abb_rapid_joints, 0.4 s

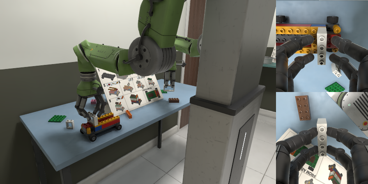R joints 21 -40 46 91 40 -119 -115, 316 -294 128, 0 -1 -100, -69 72 -1, 10, tips 19 -12 146, 18 13 146, -18 13 146, -18 -12 146. L joints 4 -33 33 95 39 -116 -57, 329 215 97, 0 0 -100, 3 100 0, 28, tips 18 22 146, 18 -22 146, -18 -22 146, -18 22 146. Torso joints 834. Base. Camera -284 539 413, 69 -66 -31, -69 -72 0
T_ROB_R: MoveAbsJ [21.5,-39.7,45.5,91.3,39.8,-119.3,-114.7], vmax, fine, tool0;
T_ROB_R: g_MoveTo 9.7;
T_ROB_R: Set_thumb [18.6,-12.3,146.0];
T_ROB_R: Set_index [18.4,13.4,146.2];
T_ROB_R: Set_middle [-18.4,13.3,145.8];
T_ROB_R: Set_ring [-18.4,-12.5,146.1];
T_ROB_L: MoveAbsJ [4.3,-33.3,33.0,94.7,38.9,-115.9,-57.1], vmax, fine, tool0;
T_ROB_L: g_MoveTo 27.9;
T_ROB_L: Set_thumb [18.0,22.3,145.7];
T_ROB_L: Set_index [18.4,-21.6,145.8];
T_ROB_L: Set_middle [-18.4,-21.9,146.3];
T_ROB_L: Set_ring [-18.4,21.6,146.0];
Set_torso [833.8];
Set_base [0.0,0.0,0.0];

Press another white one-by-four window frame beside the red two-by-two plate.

T_ROB_R: g_MoveTo 0.0;
T_ROB_R: Set_thumb [18.6,3.5,138.2];
T_ROB_R: Set_index [18.4,-8.7,136.2];
T_ROB_R: Set_middle [-18.4,-6.5,136.0];
T_ROB_R: Set_ring [-18.4,7.5,136.3];
T_ROB_L: MoveAbsJ [4.2,-33.6,33.2,94.9,39.1,-116.3,-56.9], vmax, fine, tool0;
T_ROB_L: g_MoveTo 34.1;
T_ROB_L: Set_thumb [18.0,25.1,146.7];
T_ROB_L: Set_index [18.4,-24.8,146.8];
T_ROB_L: Set_middle [-18.4,-25.8,146.2];
T_ROB_L: Set_ring [-18.4,25.7,146.0];
Set_base [-0.1,0.0,0.0];
